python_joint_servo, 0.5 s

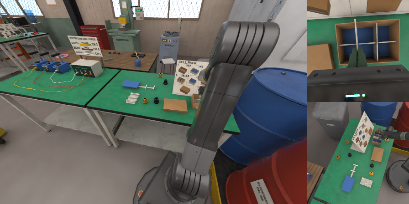R joints -17 31 89 5 39 -13, 594 106 93, 32 16 -93, 44 -90 0, 2. Torso joints 405. Base. Camera -102 51 602, 59 44 -68, 60 -80 0
arm.servo_j([-0.290, 0.537, 1.558, 0.095, 0.683, -0.231])
arm.gripper.move(0.002)
torso.move(0.405)
base.move(0.000, 0.000, 0.000)

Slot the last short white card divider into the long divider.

arm.servo_j([-0.287, 0.567, 1.613, 0.127, 0.559, -0.264])
arm.gripper.move(0.000)
